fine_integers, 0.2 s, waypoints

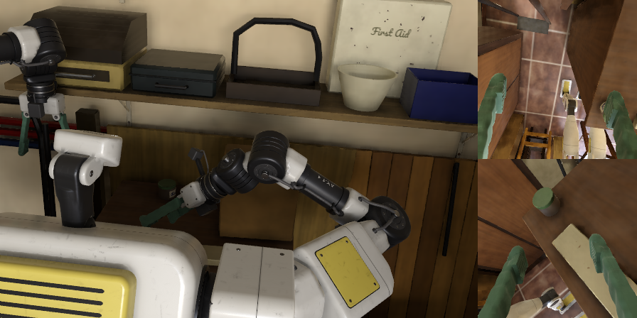R 446 -45 120, 15 73 -67, 84 -45 -30, 81. L 592 291 188, 0 0 -100, 0 -100 0, 124. Camera -475 -285 743, 90 6 -44, 10 -99 6
44600,-4501,11993,-21331,-10983,-6715,8063,59241,29087,18780,-31400,8,3,12400

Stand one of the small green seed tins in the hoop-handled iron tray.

45913,5032,10699,-21300,-12967,-8511,8063,59211,29110,18812,-31414,8,-15,12400
